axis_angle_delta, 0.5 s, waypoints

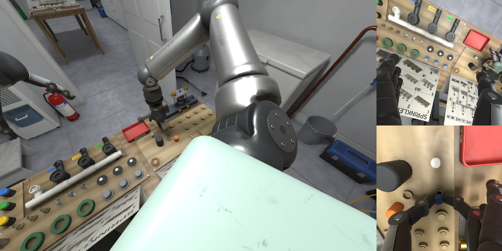R 457 -363 37, 0 0 -100, 94 -34 0, 11, tips 0 -16 144, 23 83 143, 0 13 146, -23 80 144. L 556 -67 363, 0 0 -100, 0 -100 0, 126, tips 0 76 145, 23 -74 147, 0 -74 147, -23 -74 147. Camera 96 -66 621, 33 -52 -79, -84 -54 0

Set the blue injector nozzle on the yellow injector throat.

right position: 0.0 0.0 0.7; gripper: 0.0; thumb: 0.0 0.7 -0.2; index: 0.0 -0.3 0.1; middle: 0.0 -1.0 -0.4; ring: 0.0 -0.2 0.1
left position: 0.0 -0.1 0.0; rotation: -0.68 -0.70 -0.23 0.1
